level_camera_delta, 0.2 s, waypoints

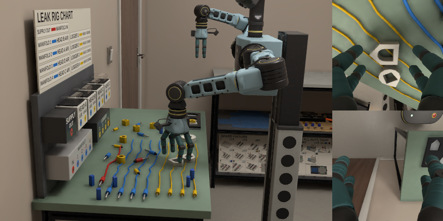R 186 255 2164, 0 100 0, -7 0 -100, 112, tips 19 -66 131, 19 66 131, -19 66 131, -19 -66 131. L 43 503 1329, 0 100 0, -56 0 83, 75, tips 19 45 131, 19 -45 131, -19 -46 131, -19 46 131. Base. Camera 542, 0 25 97, 100 -2 0

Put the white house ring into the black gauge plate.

R500500500500500500500 L501508500500500500479t500489500i500512500m500512500r500489500 B500500500
